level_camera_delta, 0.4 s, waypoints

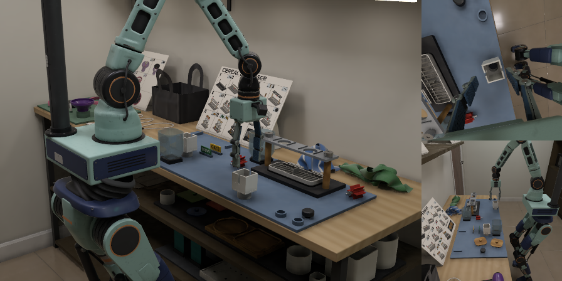R 112 531 1507, 0 100 0, -77 0 -64, 72. Base. Camera 669, 0 30 95, 100 -1 0

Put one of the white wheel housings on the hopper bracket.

R495554499500496500499 B500500500
